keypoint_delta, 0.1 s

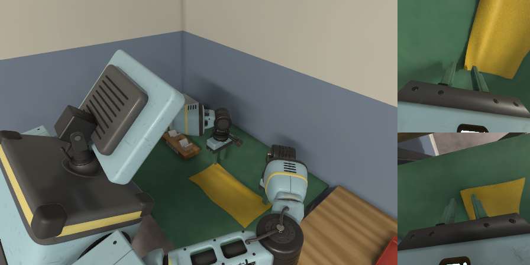R 279 715 579, 0 100 0, -76 0 -65, 36. L 103 712 784, 0 100 0, -76 0 -65, 36. Base. Camera 749, 1 59 81, 100 -2 0

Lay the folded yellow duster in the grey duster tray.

R500501501500501500500501500 L500502500
